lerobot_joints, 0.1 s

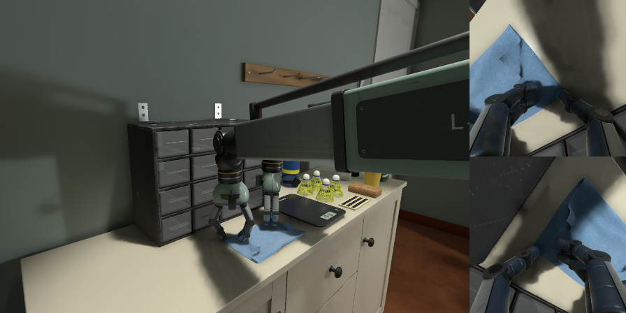R joints -1 80 208 2 -81 -131, 661 -148 818, -3 3 -100, -67 74 4, 26, tips 0 -22 145, 12 22 147, -12 22 147. L joints -14 80 228 3 -81 -118, 661 2 819, -3 -4 -100, 66 75 -5, 27, tips 0 23 145, 12 -22 146, -12 -21 146. Torso joints 666. Camera 216 402 1153, 72 -66 -20, -67 -74 1
{"right_j1.pos": -1.3, "right_j2.pos": 79.6, "right_j3.pos": 208.2, "right_j4.pos": 1.7, "right_j5.pos": -81.1, "right_j6.pos": -131.3, "right_grip.pos": 21, "right_thumb_x.pos": 0.0, "right_thumb_y.pos": -21.8, "right_thumb_z.pos": 145.2, "right_index_x.pos": 11.5, "right_index_y.pos": 21.8, "right_index_z.pos": 146.6, "right_middle_x.pos": -11.5, "right_middle_y.pos": 21.8, "right_middle_z.pos": 146.6, "left_j1.pos": -14.4, "left_j2.pos": 80.0, "left_j3.pos": 227.6, "left_j4.pos": 2.6, "left_j5.pos": -81.2, "left_j6.pos": -117.6, "left_grip.pos": 22, "left_thumb_x.pos": 0.0, "left_thumb_y.pos": 23.0, "left_thumb_z.pos": 145.3, "left_index_x.pos": 11.5, "left_index_y.pos": -21.5, "left_index_z.pos": 146.5, "left_middle_x.pos": -11.5, "left_middle_y.pos": -21.2, "left_middle_z.pos": 146.5, "t1.pos": 666.2}

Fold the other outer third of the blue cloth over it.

{"right_j1.pos": -1.3, "right_j2.pos": 78.9, "right_j3.pos": 209.6, "right_j4.pos": 1.8, "right_j5.pos": -80.6, "right_j6.pos": -131.4, "right_grip.pos": 21, "right_thumb_x.pos": 0.0, "right_thumb_y.pos": -22.4, "right_thumb_z.pos": 145.5, "right_index_x.pos": 11.5, "right_index_y.pos": 20.9, "right_index_z.pos": 146.6, "right_middle_x.pos": -11.5, "right_middle_y.pos": 20.8, "right_middle_z.pos": 146.6, "left_j1.pos": -14.4, "left_j2.pos": 79.6, "left_j3.pos": 228.7, "left_j4.pos": 2.6, "left_j5.pos": -80.7, "left_j6.pos": -117.6, "left_grip.pos": 22, "left_thumb_x.pos": 0.0, "left_thumb_y.pos": 23.1, "left_thumb_z.pos": 145.2, "left_index_x.pos": 11.5, "left_index_y.pos": -21.6, "left_index_z.pos": 146.4, "left_middle_x.pos": -11.5, "left_middle_y.pos": -21.1, "left_middle_z.pos": 146.4, "t1.pos": 665.9}
